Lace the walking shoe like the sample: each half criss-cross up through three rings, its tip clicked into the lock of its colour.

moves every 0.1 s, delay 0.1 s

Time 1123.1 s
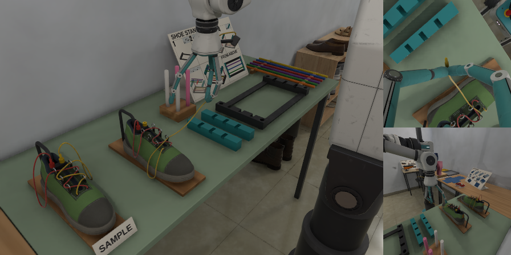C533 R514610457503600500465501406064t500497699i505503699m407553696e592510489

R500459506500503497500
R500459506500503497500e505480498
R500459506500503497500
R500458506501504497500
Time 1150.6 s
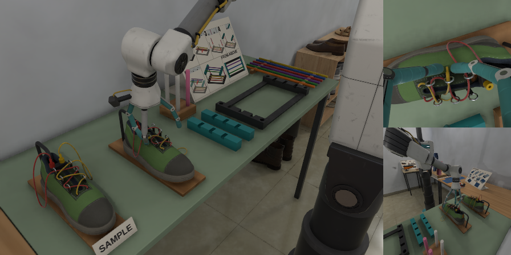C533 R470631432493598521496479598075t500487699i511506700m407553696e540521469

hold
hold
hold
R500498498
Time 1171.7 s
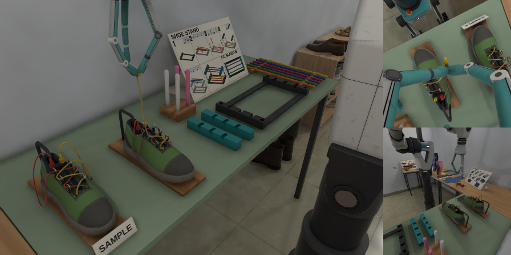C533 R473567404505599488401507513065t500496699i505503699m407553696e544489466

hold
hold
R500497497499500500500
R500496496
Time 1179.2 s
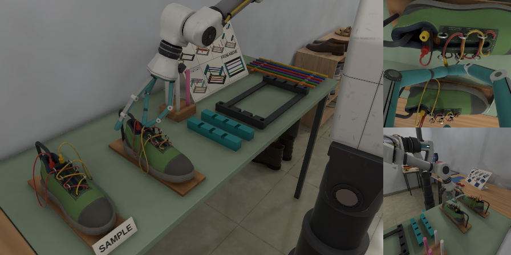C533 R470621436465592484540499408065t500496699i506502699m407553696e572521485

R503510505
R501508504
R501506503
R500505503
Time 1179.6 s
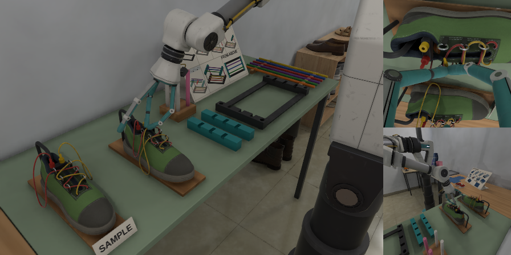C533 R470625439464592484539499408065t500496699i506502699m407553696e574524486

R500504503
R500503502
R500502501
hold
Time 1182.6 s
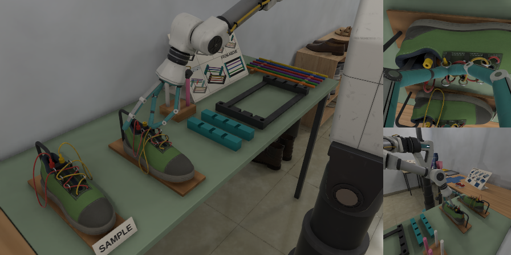C533 R473627444462591483537498407065t500496699i506502699m407553696e579526487

hold
Rt500494501i503502500
Rt500492502i505503500
Rt500491502
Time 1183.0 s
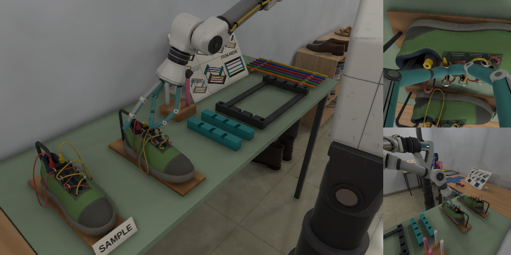C533 R473627444462591483537498407065t500495699i506502699m407553696e579526487

Rt500492502i503502500
Ri499499500
Rt500501500i498498500
Rt500507498i497497500
Rt500510497i496496500
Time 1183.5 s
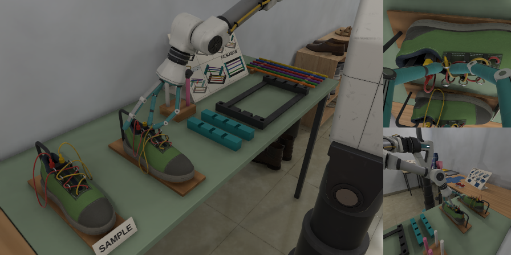C533 R473627444462591483537498407075t500486701i509505699m407553696e579526487

Rt500511496i496496500
Rt500509497
Rt500503500i500499500
Rt500498501i501500500
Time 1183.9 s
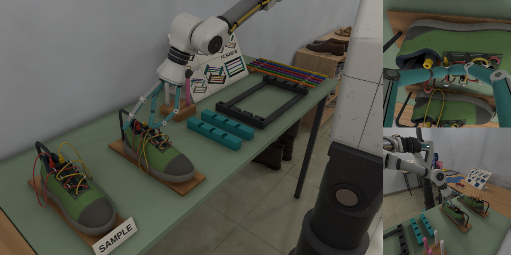C533 R473627444462591483537498407066t500495698i506503700m407553696e579526487

Rt500496501
Rt500495501i501500500
Rt500493502
R499499499t500491502
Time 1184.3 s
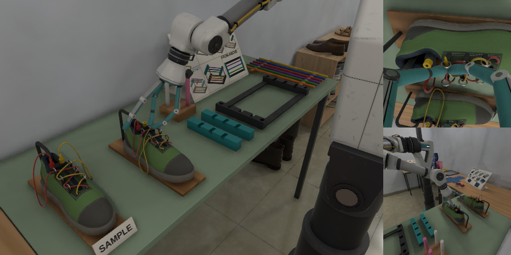C533 R473627444462591483537498407068t500493699i507504700m407553696e579526487

R499499498t500492502
Rt500497501
R499499497t500504499
Rt500506499
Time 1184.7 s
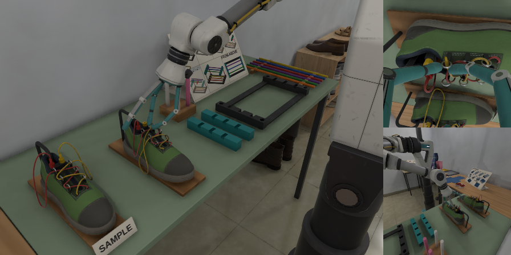C533 R472627444462591483537498407074t500485701i507504700m407553696e579526487

Rt500505499
hold
hold
hold
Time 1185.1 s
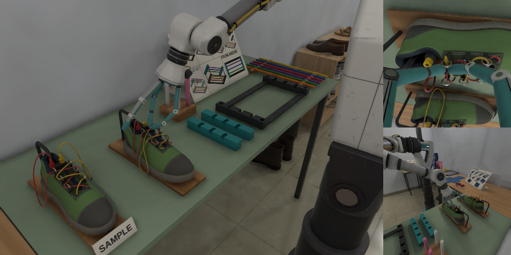C533 R472627444462591483537498407070t500491700i507504700m407553696e579526487

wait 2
R499498497503499498500
R497498495507497495500
R495497493511496492500
R494498491514495491500e464485490
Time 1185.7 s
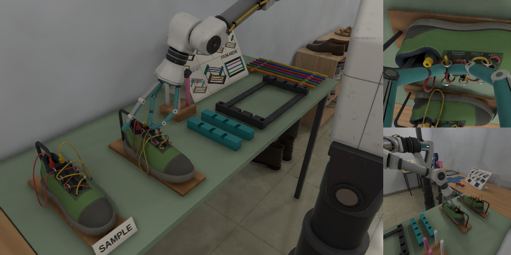C533 R472627444464592485538500407070t500491700i507504700m407553696e576525486

R495498491515495491500
R496500491516495490500
R497501493515497491500
R497502494514498492500
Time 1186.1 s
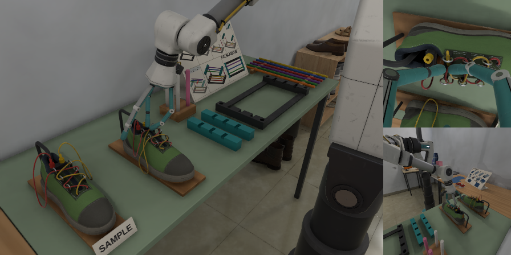C533 R471627442474597499544510411070t500491700i507504700m407553696e564521482

R499502496512500493500
R500501498509502494500
R501500499507503495500
R501499500505503497500
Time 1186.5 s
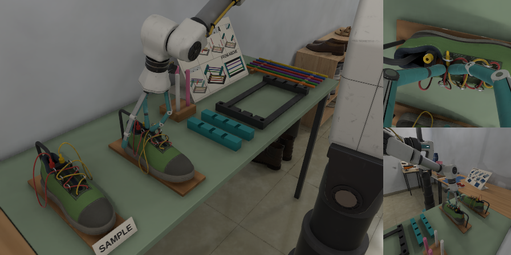C533 R471628442482598511546518413070t500491700i507504700m407553696e553519478

R501499500503502498500
R501499501
R501499501501501500500
R502499501501502500500
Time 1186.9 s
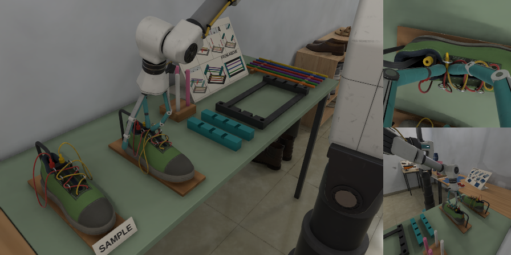C533 R471629443486598517544521413070t500491700i507504700m407553696e550518476

hold
R501499500
hold
R500499500
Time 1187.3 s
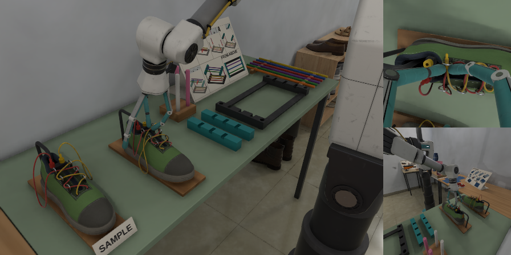C533 R472629443486597518543522412070t500491700i507504700m407553696e551518476

hold
hold
hold
hold
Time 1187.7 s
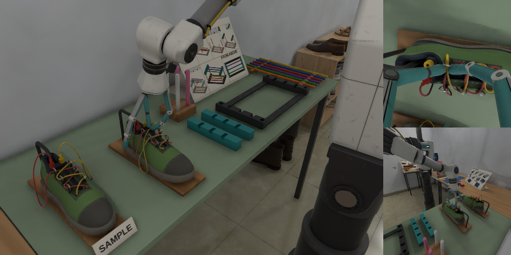C533 R472629444486598518543522412070t500491700i507504700m407553696e551518476

R501499499
hold
R501500499
hold
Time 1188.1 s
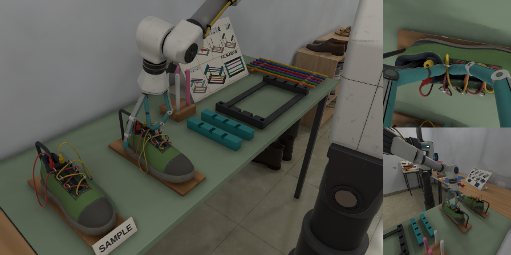C533 R472629444486598518543522412070t500491700i507504700m407553696e551518476

Ri501500499
R501499500
hold
Ri502500500
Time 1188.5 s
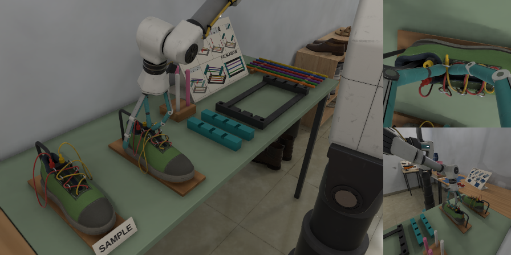C533 R472629444486598518543522412070t500491700i507504699m407553696e551519476

Rt500501499i503499501
Ri503499502
Ri503498502
Ri502497502
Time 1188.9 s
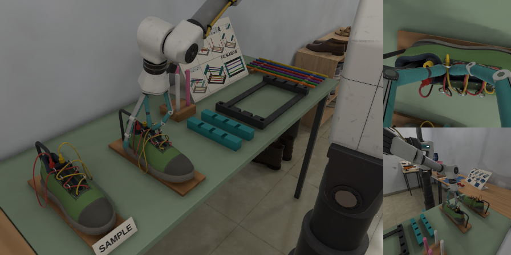C533 R472629444486598518543522412070t500492699i507505699m407553696e551518476

hold
Ri502496500
Ri503497499
Ri504498499
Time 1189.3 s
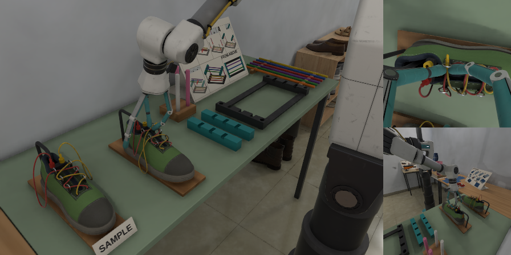C533 R472629444486598518543522412069t500492699i507504701m407553696e551518476

Ri505498499
Ri505498499
hold
Ri503498501
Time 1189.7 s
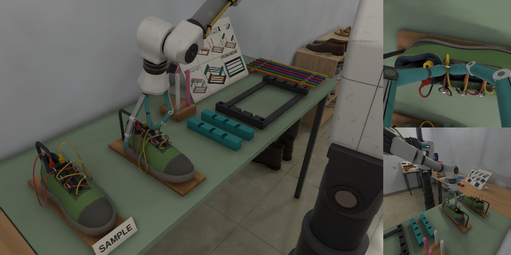C533 R472629444486598518543522412070t500492699i508505699m407553696e551519476

Ri502497502
Ri499496501
Ri499496501
R500499499t500495500i504499500
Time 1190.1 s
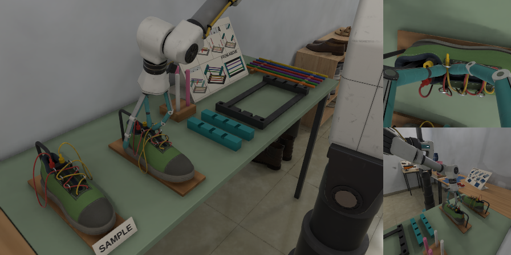C533 R472629444486598518543522412070t500492699i508504699m407553696e551519476

Ri507500500
Ri506499499
Ri506499499
Ri506500499
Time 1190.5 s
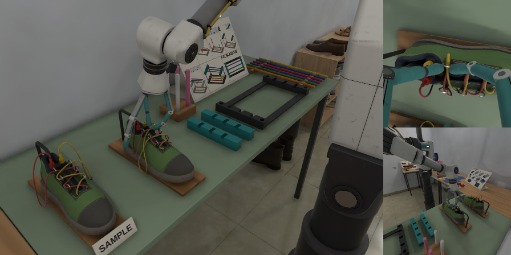C533 R472629444486598518543522412074t500487699i509505699m407553696e551518476

Ri507500501
Ri506500502
Ri502497502
Ri499495501
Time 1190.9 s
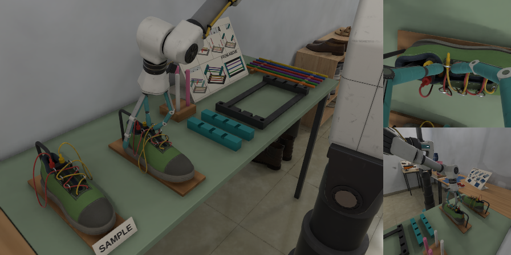C533 R472629444486598518543522412076t500487699i512506698m407553696e551518476

Ri498495501
Ri498495501
hold
Ri501497500
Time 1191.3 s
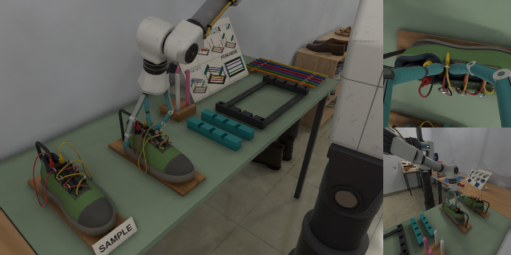C533 R472629444486598518543522412073t500487699i508505700m407553696e551518476

Ri504499499
Ri505500499
Ri502499500
Ri503500500
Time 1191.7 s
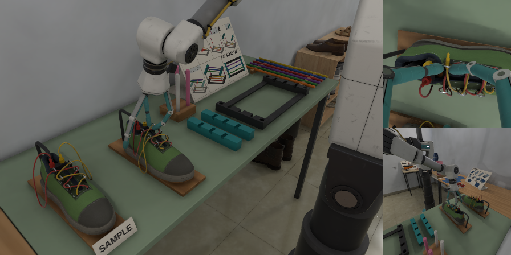C533 R472629444486598518543522412074t500487699i509505699m407553696e551519476

R499498498
R499496497
R498494497i503499501
R499493497
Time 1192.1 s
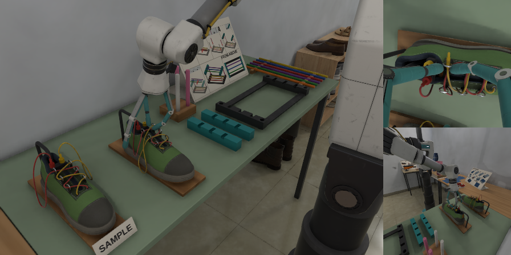C533 R472629444486598518543522412075t500487699i510506699m407553696e551518476

R500493498i501499501
R501492498i499498500
R501490499i498498499
R502490501497501501500i498499499
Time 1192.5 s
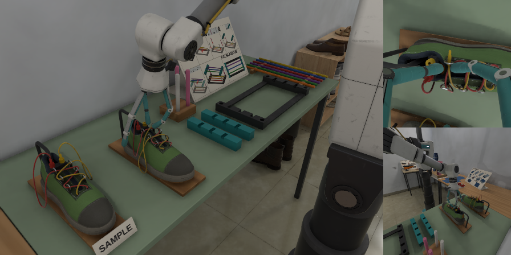C533 R472627444486597518543522412075t500487699i511506700m407553696e551517476

R503492504494501503500i499501500
R505494507492502505500i501502500
R507496508492502506500
R507498508494501505500
